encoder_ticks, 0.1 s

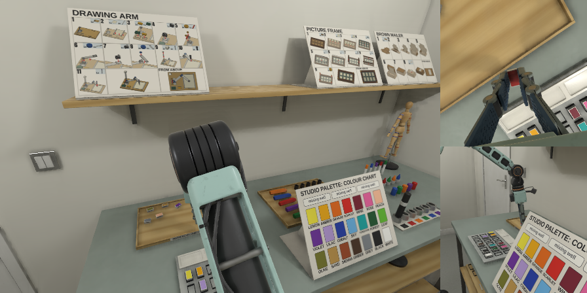R joints -13 36 -19 91 11 46 10, 612 -20 93, 16 -6 -99, -32 -95 0, 18. Torso joints 344. Base. Camera 8 105 667, 87 -30 -39, -33 -95 0
1901,2456,1835,3085,2171,2566,2165,18,344,0,0,2048

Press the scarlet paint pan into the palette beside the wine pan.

1917,2377,1852,3214,2158,2514,2087,8,344,0,0,2048
